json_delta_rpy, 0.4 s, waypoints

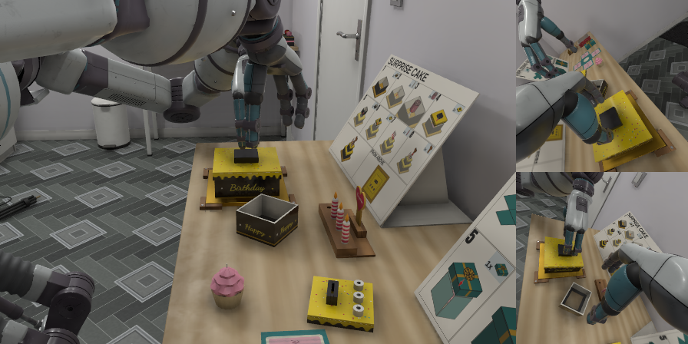R 623 -177 996, 0 0 -100, 67 74 -1, 108, tips 21 -5 153, 30 122 154, 6 124 154. L 601 35 913, 0 0 -100, 8 100 0, 68, tips 22 -14 153, 30 -102 155, 6 -102 154. Base. Camera 487 -912 1239, 14 91 -40, 99 -15 0

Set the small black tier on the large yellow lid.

{"right": {"position": {"x": -5.7, "y": 15.4, "z": -111.5}, "rotation": {"roll": 0.1, "pitch": -0.1, "yaw": -0.6}, "thumb": {"thumb_x": 0.0, "thumb_y": -0.2, "thumb_z": 0.0}, "index": {"index_x": 0.0, "index_y": -0.1, "index_z": 0.1}, "middle": {"middle_x": 0.0, "middle_y": -1.6, "middle_z": 0.0}}, "left": {"position": {"x": 74.0, "y": 130.8, "z": 61.1}, "rotation": {"roll": 0.1, "pitch": 0.1, "yaw": 17.2}, "grip": 0.58, "thumb": {"thumb_x": -0.2, "thumb_y": -0.1, "thumb_z": 0.0}, "index": {"index_x": -0.1, "index_y": 0.0, "index_z": 0.0}, "middle": {"middle_x": 0.0, "middle_y": -0.2, "middle_z": 0.0}}}
